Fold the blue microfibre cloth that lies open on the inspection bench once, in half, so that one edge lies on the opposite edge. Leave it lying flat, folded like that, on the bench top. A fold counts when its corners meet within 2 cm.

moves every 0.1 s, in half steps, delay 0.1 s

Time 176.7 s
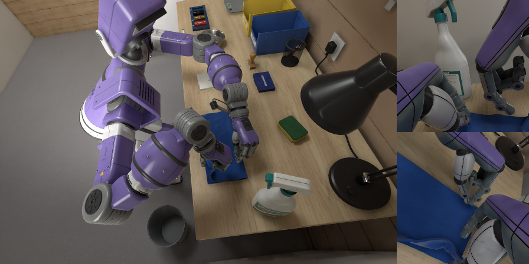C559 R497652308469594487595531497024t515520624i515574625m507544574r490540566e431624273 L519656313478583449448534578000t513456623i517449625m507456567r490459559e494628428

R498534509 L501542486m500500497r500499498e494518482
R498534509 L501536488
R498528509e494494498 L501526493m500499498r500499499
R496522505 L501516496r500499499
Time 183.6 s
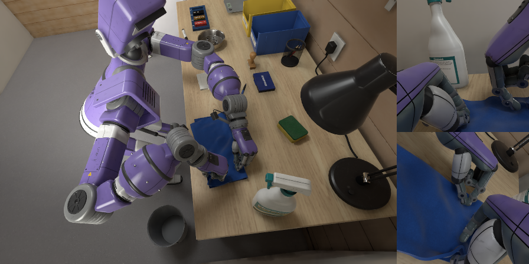C559 R496663303483598486598517500011t515529624i515565625m506544574r490540566e417628274 L519666310478583448447535578000t514455623i517448625m507455563r490457556e492634424

Rt501511497i501490497m500500497r500500497
Rt501515496i502486496
Rt501513496i502487496r500500497
Rt501511496i502490496m500500497r500500497
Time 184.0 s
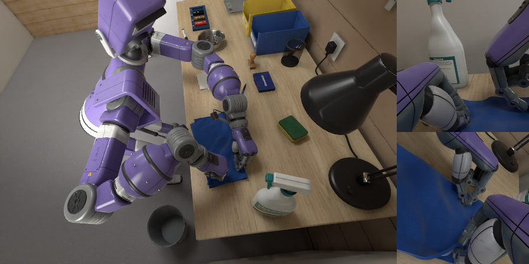C559 R496663303483598486599517500000t516538622i516555623m506544571r490540563e417628274 L519666310478583448447535578000t514455623i517448625m507455563r490457556e492634424

Rt501512496i502489496m500500497
Rm500500497r500500497
Rt501512496i502488496m500500497r500501497
Rt501513495i502487495m500500497
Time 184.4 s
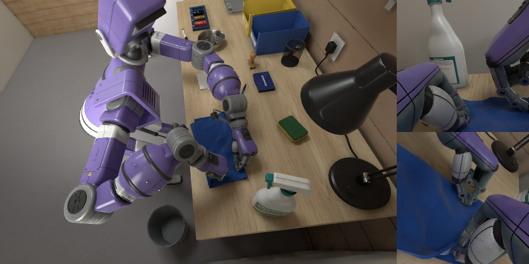C559 R496663303483598486598517500000t516540622i517555623m506544568r490540560e417628274 L519666310478583448447535578000t514455623i517448625m507455563r490457556e492634424

Rm500500497r500501498
Rt501514495i502487495m500500497r500501498
Rm500501498
Rm500501498r500501499
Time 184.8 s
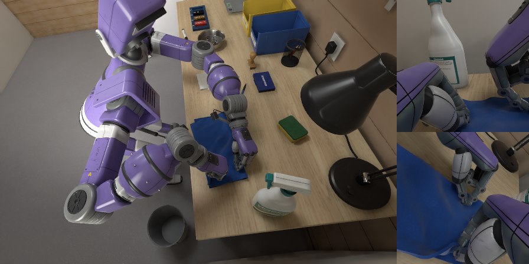C559 R496663303483598486598517500000t516539622i517554624m506544565r490542557e417628274 L519666310478583448447535578000t514455623i517448625m507455563r490457556e492634424

Rt501515494i502486494r500501499
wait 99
R497500498 L501510498
R492498497501500498500 L501512498
R488498496500500497500 L500512500
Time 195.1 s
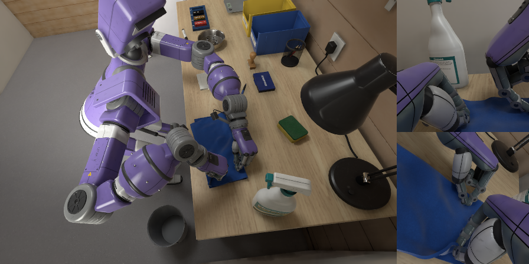C559 R496663303483598486598517500000t517540623i519554624m506545563r490543556e416628274 L519666310478583448447535578000t514455623i517448625m507455563r490457556e492634424

R488500496499500494500
R487504494
R485504493501500496500i500485494
R483504492501500496500
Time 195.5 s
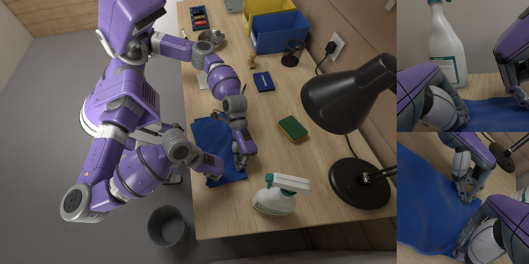C559 R493663302486598486599514500000t517540623i519555624m506545563r490543556e412630275 L519666310478582448447535578000t514455623i516447626m507455563r490457556e492634424

R483504492499500494500
R485506493i503483493
R487506494t501513495
R487504494500500500500
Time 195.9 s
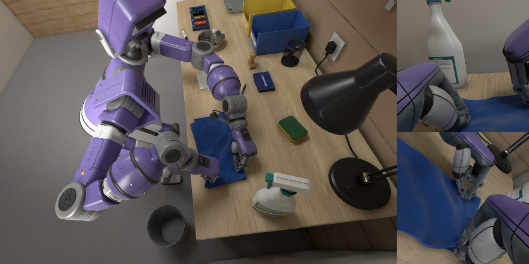C559 R491663301490598486599510500000t516543622i516557625m506545563r490543556e406632276 L518666310477582448448535578000t516455623i516447626m507455563r490457556e492634424

Ri503481492
hold
hold
R494504495499500504500 L506512502
R489504494499500507500
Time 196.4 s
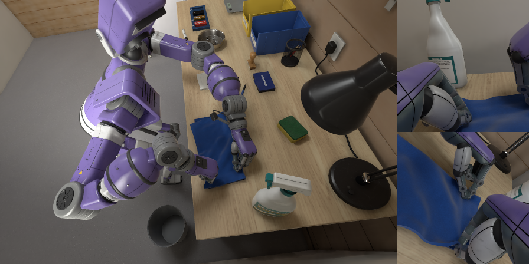C559 R490663301491599486600509500000t516543622i516558625m506545563r490543556e404633277 L518666310477582448448535578000t517455623i516447626m507455563r490457556e492634424

R489502494
R489502494499502507500t501512495
hold
hold
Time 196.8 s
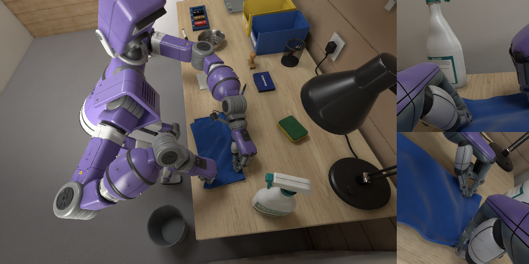C559 R488663301488598486599512500000t516545621i516559626m506545563r490543556e405632277 L518666310477582448448535578000t518455623i516447626m507455563r490457556e492634424

hold
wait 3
R503502500500500500500 L508510503
R509502502 L508508503
R516500505500500500500i504479492 L508504503
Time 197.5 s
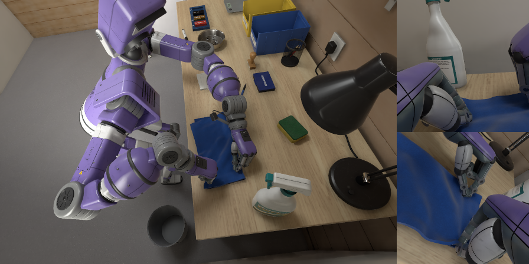C559 R489663301488598486599512500000t516546621i516559626m506545563r490543556e405632277 L518666310477582448448535578000t518455623i516447626m507455563r490457556e492634424

R519500505 L508502503
R515500504
hold
Rt500511495
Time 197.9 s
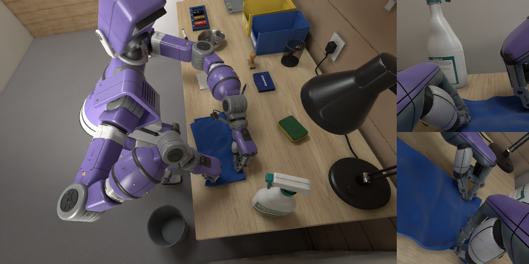C559 R492663302488598486599512500000t517545621i519556626m506545563r490543556e409631276 L518666310477583448447534578000t515455623i516447626m507455563r490457556e492634424

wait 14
R497504498t501515493i501477489
R491506495500500503500t502522489i503470484
Rt502523488i503469483
Ri506469483
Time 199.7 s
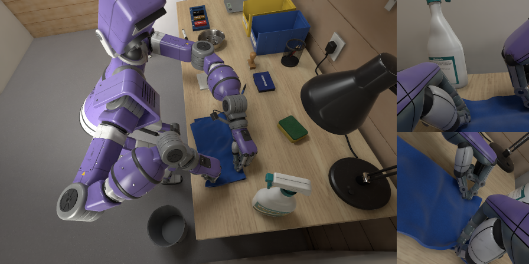C559 R491664301487598486599513500000t516545621i517556625m506545563r490543556e408631276 L518666310478583448448534578000t515455623i516447626m507455563r490457556e492634424

Rt504522488
hold
Rt505522488
R494502498 L503508502
R491502495 L503512502
R488502493499502504500 L504514501
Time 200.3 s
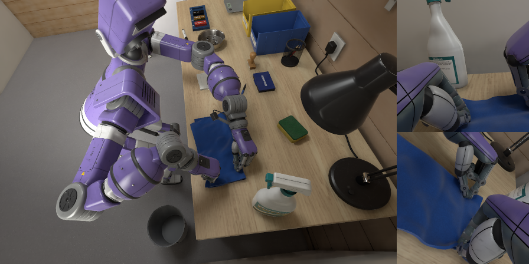C559 R490664301487598486599513500000t514547621i516556625m506545563r490543556e408631276 L518666310477582448448535578000t515455623i516447626m507455563r490457556e492634424

R486504492501502506500t505522488i507468482 L506516502
R486506492499500507500 L506518502
R485506493499500507500t505522488 L508518503
R485506493499500507500
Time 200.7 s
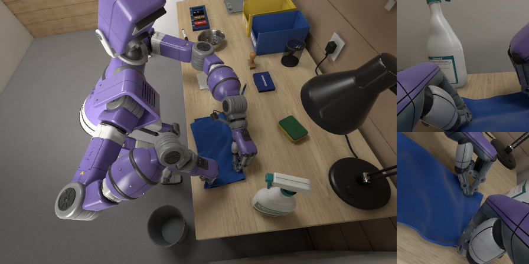C559 R489664300485598486599515500000t514548621i516556625m506545563r490543556e406632276 L518666310477582448448535578000t518455623i516447626m507455563r490457556e491635424

R485506493499502507500
R488504493
hold
hold
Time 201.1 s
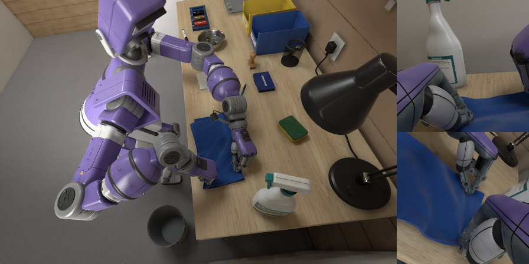C559 R487664300483598486599517500000t514548621i516557625m506545563r490543556e406632276 L518666310477582448448535578000t520455623i516447626m507455563r490457556e491635424

hold
R501504498500500500500 L510512503
R510502503500500497500 L509508505
R518500506501500496500 L509504505
R522498507501500496500 L508502503
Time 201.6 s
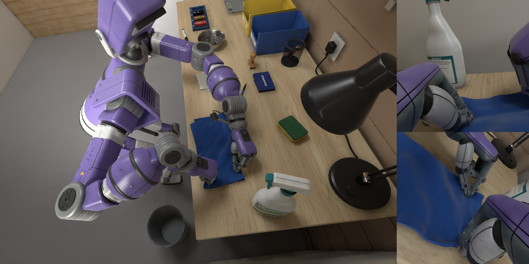C559 R489664301485598486599515500000t512550620i516556625m506545563r490543556e407632276 L518666310477582448448535578000t519455623i516447626m507455563r490457556e491635424

L505502504
R506500502i506470483 L503502502
Rt504491505i499501501m500499512r500497510 Li507533481
Rt504494505i500498501
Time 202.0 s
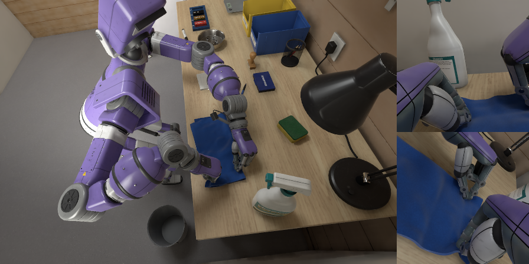C559 R491663302486598486599514500000t511550620i517554625m506545563r490543556e409631276 L518666310478583448448534578000t516455623i516447626m507455563r490457556e492634424

hold
Rt503501502i501494499r500500503
Rt502504500i501493498
Rt502506499
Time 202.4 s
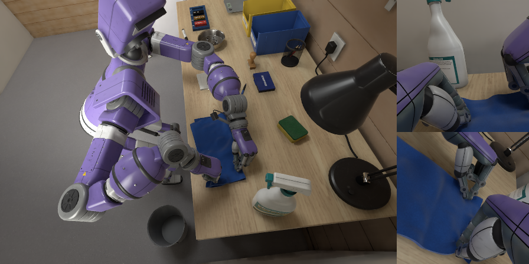C559 R491663302486598486599514500000t513543625i516554626m506544574r490540566e409631276 L519666310478583448448534578000t516455623i517447626m507455563r490457556e492634424

R501496498t502502499i500497499 L502500501
R501488498t502501499i500497499 L502492501
R504474495t502494499i500503499 L502480504
R507462491t502497499i500499499 L499466507
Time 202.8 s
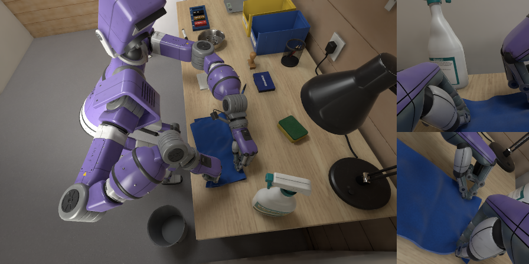C559 R492662301486598486599514500000t513543625i516554626m506544574r490540566e410631275 L519665310478583449448534578000t515455623i517447626m507455563r490457556e492634424

R513454477t501493500i499505500 L494454523
R520448465t501497500i500502500 L488448544500502500500t505472485e518456555
R523448455t500492500i499507500 L475460570501508498500t504483492i504521489m500500502r500501502
R522454453t500489500i499511500 L463478588503516500500t501507500i500499498m500501504r500501505
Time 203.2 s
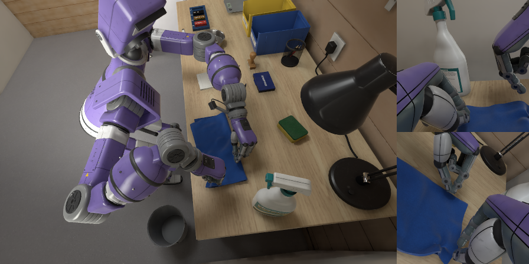C559 R495652296486598487599514500000t515537624i516557626m506544574r490540566e414630275 L517656316478583449448535578000t514455623i517447626m507455563r490457556e494628430

R513472467t500484500i499516500 L458492599503522500500t501520501i498482500m500503508r500504507
R504490488t500488500 L456494601503524500500t500522501i498481500m500501508r500502507
R498498499497502500500 L455494599503524500500r500501506e497514592
Re497494500 L455492599504524498500m499499503e492510588
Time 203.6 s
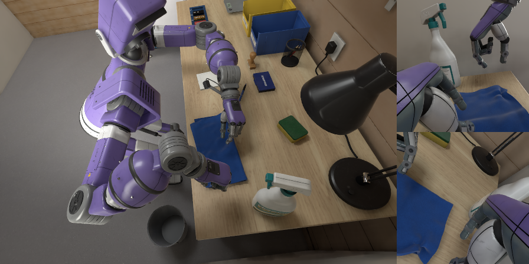C559 R497647291486598487599514500021t515522624i515572626m506544575r490540566e417629274 L508653336472584454460534585014t515474624i515432625m507457571r490460564e496628449

R500500500 L456494598504524498500m499500502e486514583
L456494601503524500500e481518582
L456494601504524501500m500500501
L458492595504522501500
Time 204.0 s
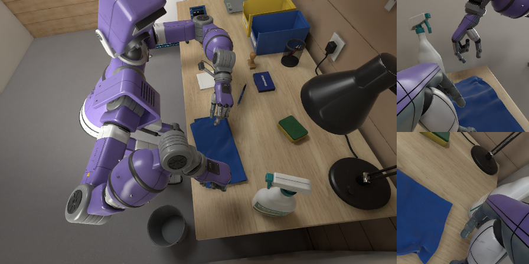C559 R497647291486598486599514500023t515520624i515573626m506544575r490540566e417628274 L499652357467586460474533591021t515479624i515428625m506457574r490460566e493630467

R500500500 L471494559503516500500
hold
hold
hold
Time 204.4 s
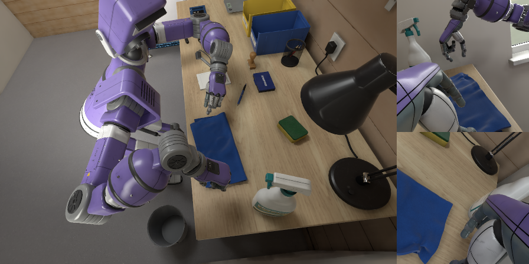C559 R497647291486598486599514499023t515520624i515573626m506544575r490540566e417628274 L494651367465586464482531593021t515479624i515428625m506457574r490460566e490632477

Le500494500
Le501470506
Le502446507
Le501436508
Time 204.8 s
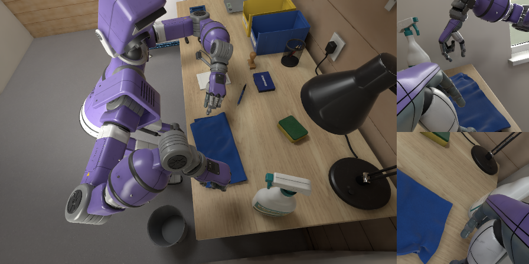C559 R497647291486598486599514499023t515520624i515573626m506544575r490540566e417628274 L494651367464586465482531593021t515479624i515428625m506457574r490460566e490630477

Le499434504
Le498438499
Le497454500
hold
